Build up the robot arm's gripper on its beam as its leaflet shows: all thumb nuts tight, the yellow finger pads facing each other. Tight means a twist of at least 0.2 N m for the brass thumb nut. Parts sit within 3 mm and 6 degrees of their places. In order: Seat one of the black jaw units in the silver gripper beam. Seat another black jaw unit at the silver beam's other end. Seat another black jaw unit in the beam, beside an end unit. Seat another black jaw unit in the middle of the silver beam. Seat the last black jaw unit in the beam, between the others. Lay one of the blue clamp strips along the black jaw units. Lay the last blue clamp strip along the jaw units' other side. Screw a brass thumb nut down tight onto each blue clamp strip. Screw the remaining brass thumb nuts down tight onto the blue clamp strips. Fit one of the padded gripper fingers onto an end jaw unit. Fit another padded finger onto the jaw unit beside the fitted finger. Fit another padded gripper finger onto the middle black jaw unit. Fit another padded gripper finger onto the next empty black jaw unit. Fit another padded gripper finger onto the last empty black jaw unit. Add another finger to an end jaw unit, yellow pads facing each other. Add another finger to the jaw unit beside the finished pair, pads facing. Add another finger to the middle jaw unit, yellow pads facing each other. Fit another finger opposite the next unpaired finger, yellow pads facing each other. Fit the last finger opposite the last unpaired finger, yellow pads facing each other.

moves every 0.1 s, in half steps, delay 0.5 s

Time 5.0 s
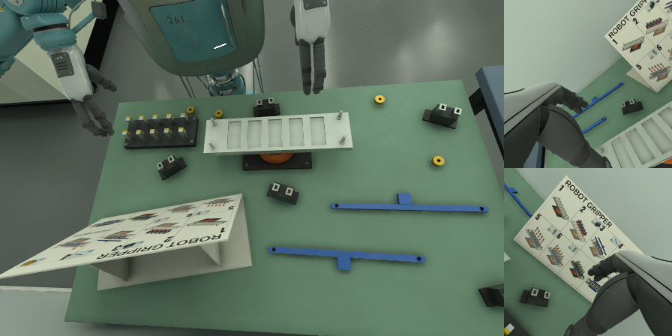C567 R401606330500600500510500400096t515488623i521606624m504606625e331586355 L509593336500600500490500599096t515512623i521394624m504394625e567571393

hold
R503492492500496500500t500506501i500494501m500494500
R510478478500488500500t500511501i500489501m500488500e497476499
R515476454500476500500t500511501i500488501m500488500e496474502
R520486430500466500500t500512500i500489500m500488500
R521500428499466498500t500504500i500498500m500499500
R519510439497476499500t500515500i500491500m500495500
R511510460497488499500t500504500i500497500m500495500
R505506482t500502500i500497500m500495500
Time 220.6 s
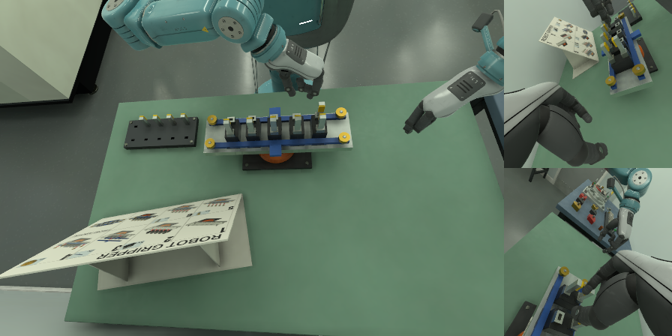C567 R506614337500600500595500469013t515528624i515566626m506544572e422585370 L571626318500600500588500548023t516480624i515426625m506456574e627582390

R372522517501590502500
R372526517503592501500e454500555
R372530517503592501500e460500553
R373534519501592502500
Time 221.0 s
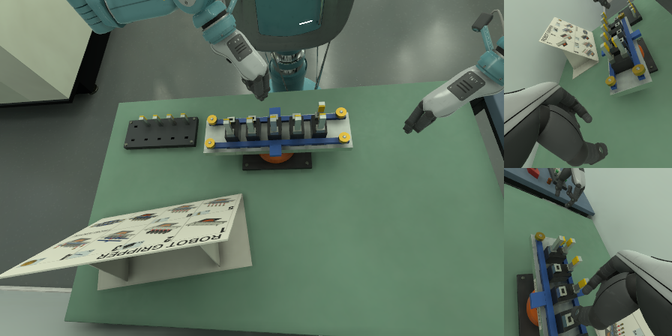C567 R480615341500600500558500418013t515528624i515566626m506544574e400582382 L571626319500600500588500548023t516480624i515426625m506456574e627582390

R375538518501590502500
R376540517503590501500
R376544517503592501500
R379548518503592501500
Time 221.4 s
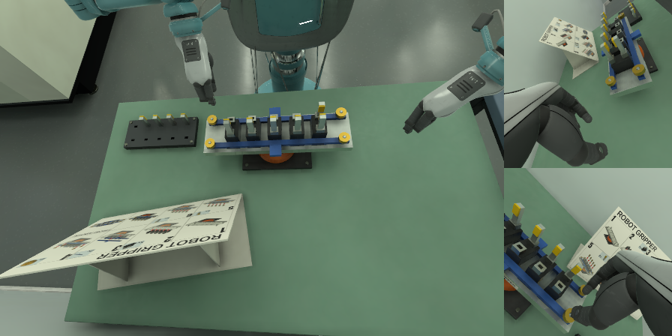C567 R453620344501600500496500400013t515528624i515566626m506544574e387583395 L571626319500600500588500548023t516480624i515426625m506456574e627582390

R382552519503592501500
R386556520503588501500e493510518
R394558518501578502500e493508518
R407556517501562502500
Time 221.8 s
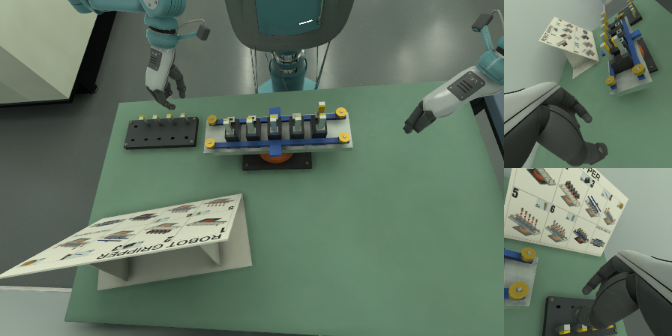C567 R427627348501600500436500423013t515528624i515566626m506544574e381585405 L571626319500600500588500548023t516480624i515426625m506456574e627582390

R428550516501540502500
R450540511501520502500
R475522507501508502500
R492508501
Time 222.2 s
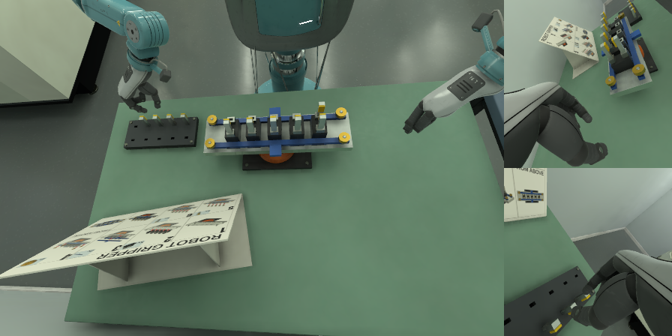C567 R403638352501600500403501476013t515528624i515566626m506544574e378588411 L571626319500600500588500548023t516480624i515426625m506456574e627582390

R500502500500500500500
hold
hold
R502514499
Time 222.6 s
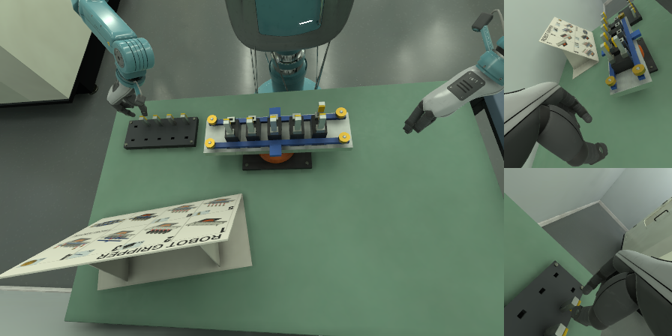C567 R389647355500600500400500502013t515528624i515566626m506544574e377590415 L571626319500600500588500548023t516480624i515426625m506456574e627582390

R502528499t500503500i501496500
R500532500t500505500i501493500
R500528500
R500518500t499504500i500493500
Rt499504500i500494500
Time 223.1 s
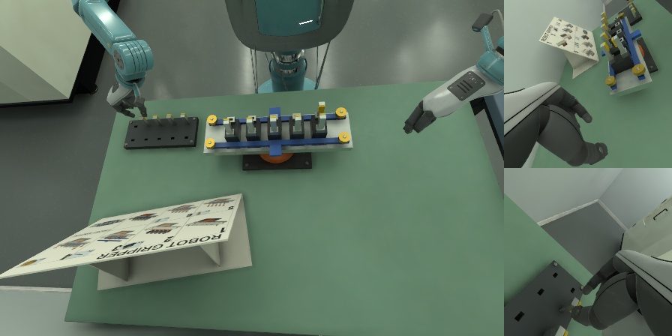C567 R389648355500600500400500502013t515528624i515566626m506544574e376590415 L571626319500600500588500548023t516480624i515426625m506456574e627582390

Rt500500499i500497499
Rt501504499i501494498
R500494500t501508497i501491496m500500497
R500486500t501511497i502490496
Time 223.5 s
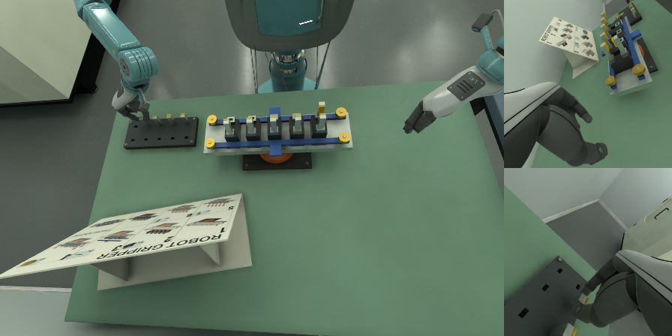C567 R389653355500600500400500502006t516532624i516561626m506544574e377592415 L571626319500600500588500548023t516480624i515426625m506456574e627582390

R500472500t501511497m500500497
R503462501t501511497i502490497m500500497
R509444500500494500500m500500497
R521432497500484500500m500500497
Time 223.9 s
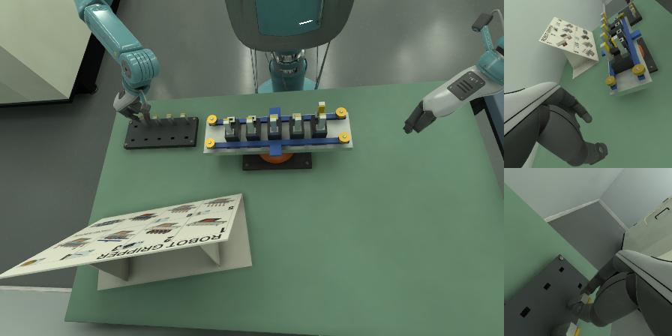C567 R389654355500600500400500502004t515532624i516558626m506544574e377592415 L571626319500600500588500548023t516480624i515426625m506456574e627582390

R546430495500466500500
R571436493502446499500m500500497
R589446489502428499500e501480493
R599454487500416500500
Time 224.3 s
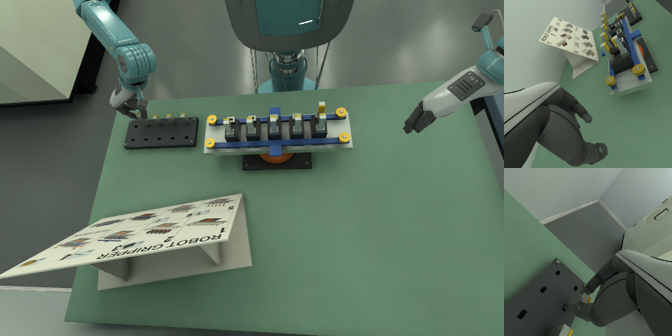C567 R389649355500600500400500502003t515533624i516557625m506544570e377591415 L571626319500600500588500548023t516480624i515426625m506456574e627582390

R607462486500412500500m500501497
R613466483500410500500
R614470480500410500500
R616472480499410498500
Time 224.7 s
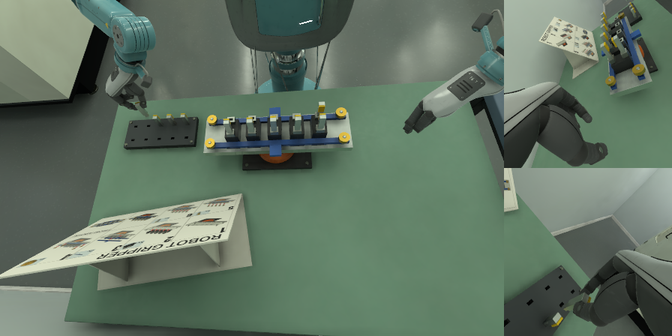C567 R398635354500600500402500479003t515533624i517557626m507544567e376587415 L571626319500600500588500548023t516480624i515426625m506456574e627582390

R616474480501412497500e517488464
R617474479501412497500
R618476476499410498500
R618478476499410498500
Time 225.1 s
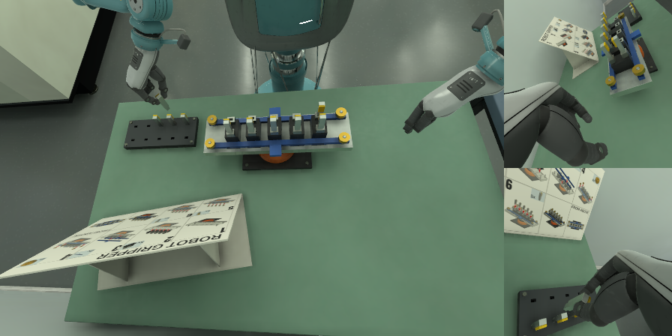C567 R420627351499600500433500426003t515533624i517557626m507545563e377585412 L571626319500600500588500548023t516480624i515426625m506456574e627582390

R616480475501410497500
R616482475501410497500
R616486475501412497500t502510497e558496433
R616488475499412498500
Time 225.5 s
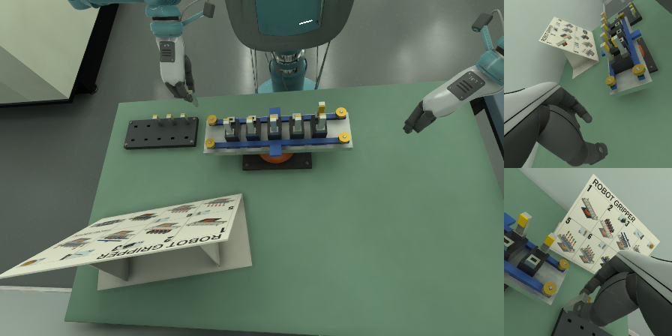C567 R444621347499600500491500400003t515533624i517557626m507545563e381583404 L571626319500600500588500548023t516480624i515426625m506456574e627582390

R613492474499412498500
R609498474501412497500
R601506475501422497500
R588516481499436498500
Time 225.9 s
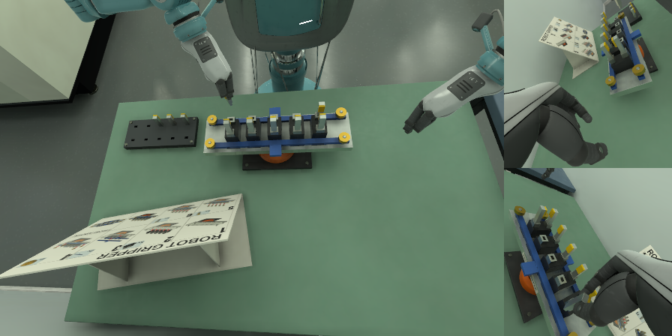C567 R468617343499600500553501415003t515533624i517557626m507545563e390583392 L571626319500600500588500548023t516480624i515426625m506456574e627582390

R564526487497456499500
R540530491497476499500
R518522496
R505508498500498500500
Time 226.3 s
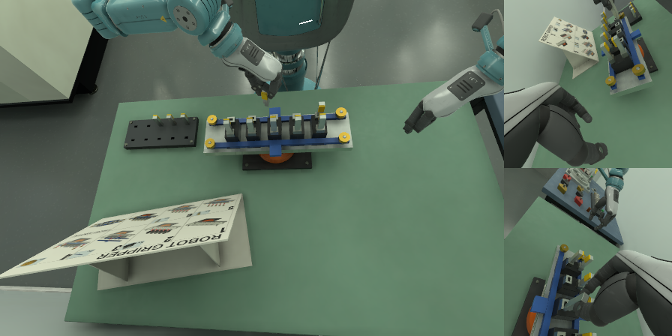C567 R492615338499600501593501463003t516533624i517557626m507545563e407584377 L571626319500600500588500548023t516480624i515426625m506456574e627582390

hold
R500500500
hold
R500502500
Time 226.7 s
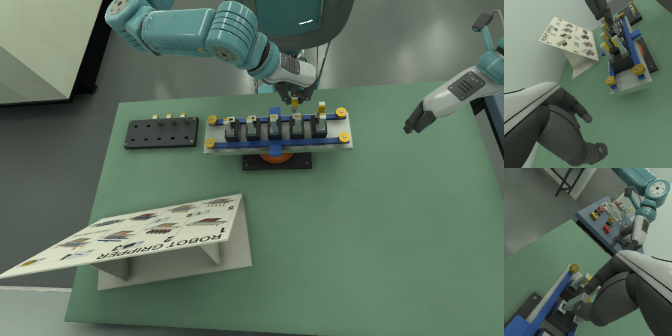C567 R506620335500600500600500497003t516533624i517557626m507545563e423588369 L571626318500600500588500548023t516480624i515426625m506456574e627582390

R502504499
R502504499
R502504499
R500506500
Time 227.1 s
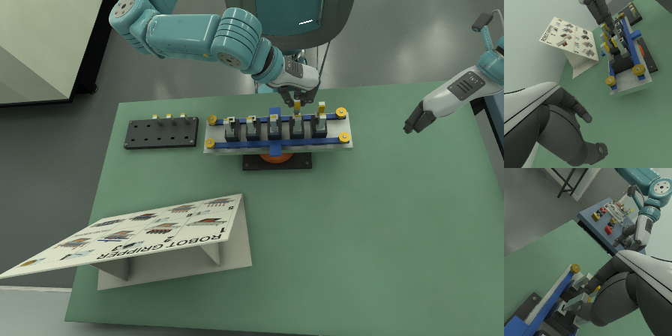C567 R507621334500600500600500498003t516533624i517557626m507545563e424588369 L571626319500600500588500548023t516480624i515426625m506456574e627582390

R500508500
R500510500
R500510500
R500512500
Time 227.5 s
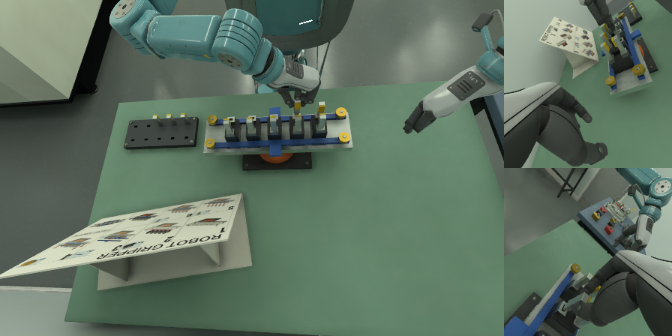C567 R507621334500600500600500498003t516533624i517557626m507545563e424589369 L571626319500600500588500548023t516480624i515426625m506456574e627582390

R500510500
R500508500
Rt503510497
hold
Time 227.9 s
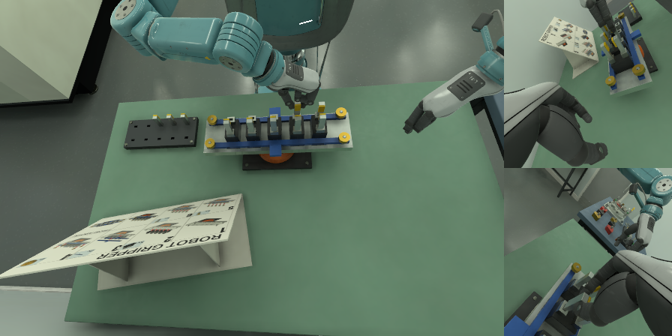C567 R507623334500600500600500498003t516533624i517557626m507545563e424589369 L571626319500600500588500548023t516480624i515426625m506456574e627582390

hold
R500502500t500505499i500495498
R500504500t499500500i500499500
Rt499499500i500501500
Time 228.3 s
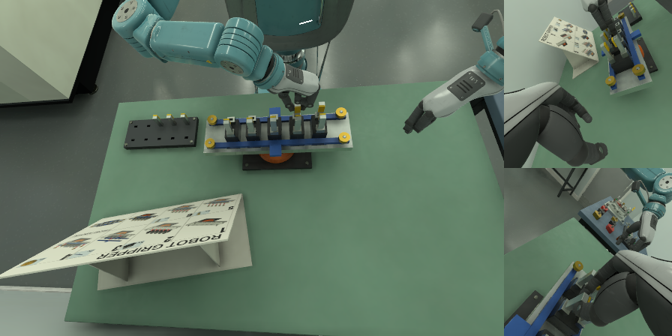C567 R507625334500600500600500498003t516533624i517557626m507545563e424591369 L571626319500600500588500548023t516480624i515426625m506456574e627582390

Rt499498500i500501500
R500496500t500498500i500502500
R500490500t500498500i500503500
R500478500t500495500i500508500m500498503
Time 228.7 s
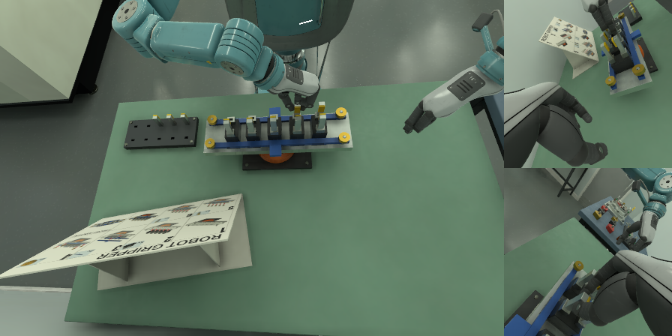C567 R507625334500600500600500498003t517533624i516558626m507545563e424591369 L571626319500600500588500548023t516480624i515426625m506456574e627582390

R498466501t499497500i499506500m500498505
R486456502500510500500m500499507e484470503
R471454504500522500500
R447464508500542500500i500500499
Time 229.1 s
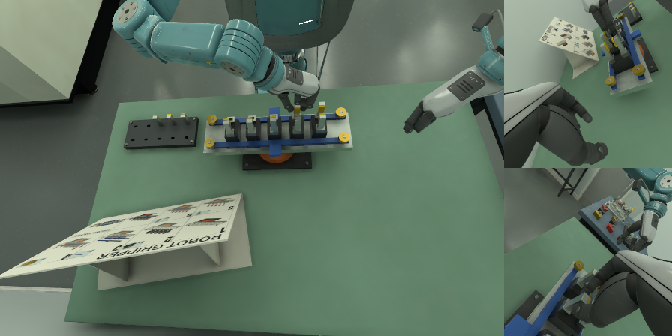C567 R507625334500600500600500498007t516531624i516559626m507545563e424591369 L571626319500600500588500548023t516480624i515426625m506456574e627582390

R429476514500562500500m500500502
R414490518500576500500m500500502
R406498520502584499500m500500502
R402508521502588499500m500500502
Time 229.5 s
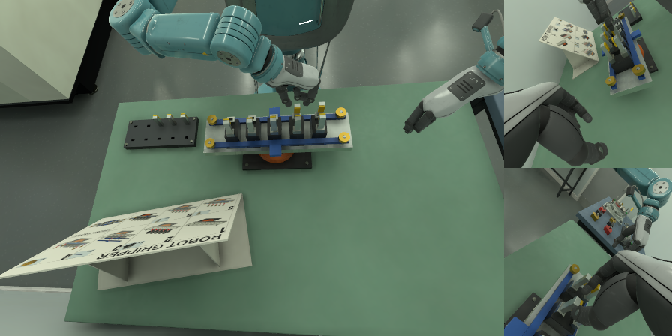C567 R506619335500600500600500495013t516527624i516566626m507543568e423587369 L571626318500600500588500548023t516480624i515426625m506456574e627582390

R402516521500588500500m500500502
R400522522500588500500e444492555
R400524522502588499500
R400526522502588499500
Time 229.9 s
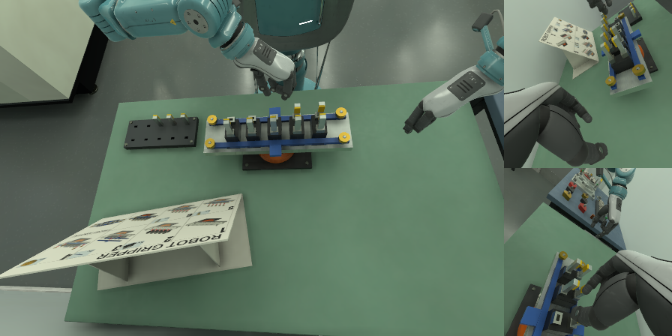C567 R492614337500600500590500456013t515527624i516566625m507543571e407582376 L571626319500600500588500548023t516480624i515426625m506456574e627582390

R400532520502588499500
R400536520501590502500
R400536520501590502500
R401538519503588501500e488508518
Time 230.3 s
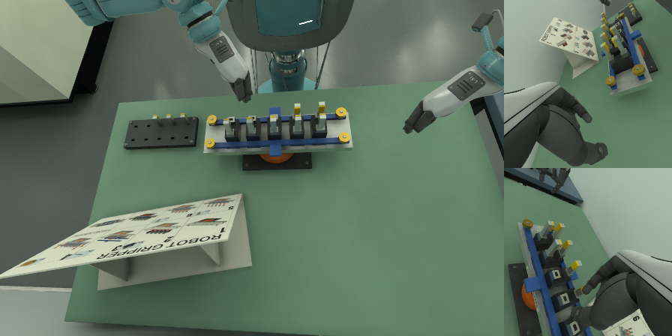C567 R472617341500600500547500412013t515527624i516566625m507543574e392581389 L571626319500600500588500548023t516480624i515426625m506456574e627582390

R401542519503588501500e488510518
R403544519503590501500e494514511
R405546518503590501500
R407546517503588501500
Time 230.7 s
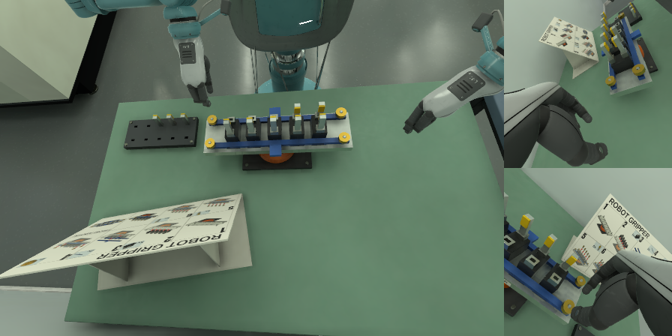C567 R451623345501600499485500401013t515527624i516566625m507543574e386583397 L571626319500600500588500548023t516480624i515426625m506456574e627582390

R409548516503586501500e494506511
R411550517503578501500e493502514
R419546514501564502500e492506517
R435544511501540502500
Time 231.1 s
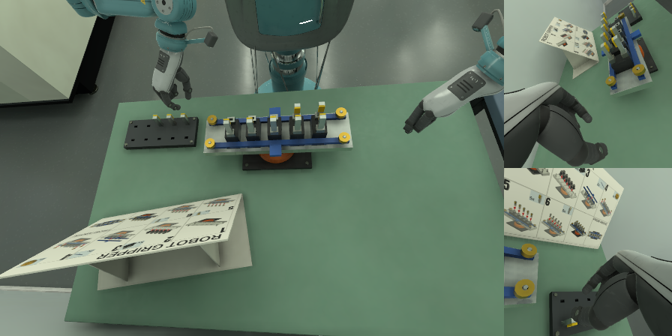C567 R430631350501600499429500430013t515527624i516566625m507543574e383585402 L571626319500600500588500548023t516480624i515426625m506456574e627582390

R452536506501518502500
R475522502500506500500
hold
R500500500
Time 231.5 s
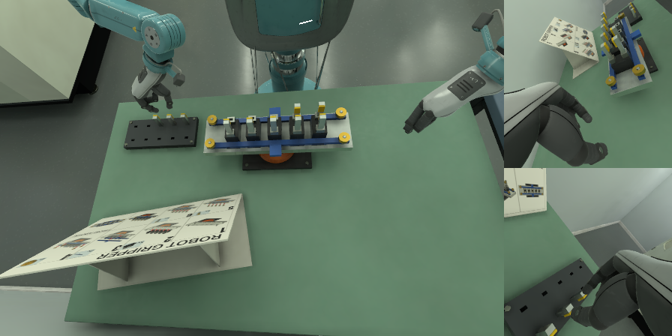C567 R411640353501600500402501483013t515527624i516566625m507543574e381587405 L571626319500600500588500548023t516480624i515426625m506456574e627582390

hold
hold
R500514500
R500528500t500503500i500499500
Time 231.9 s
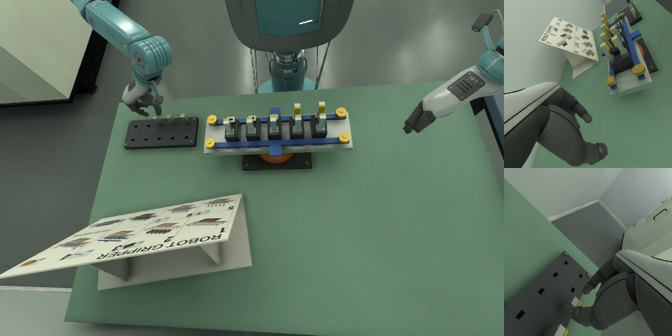C567 R400648354500600500400500502013t515527624i516566625m507543574e379589408 L571626319500600500588500548023t516480624i515426625m506456574e627582390

R500534500t500505500i500497500
R500528500
R500518500t500504500i500497500
R500506500t500504500i500497500
Rt500504500i500497500
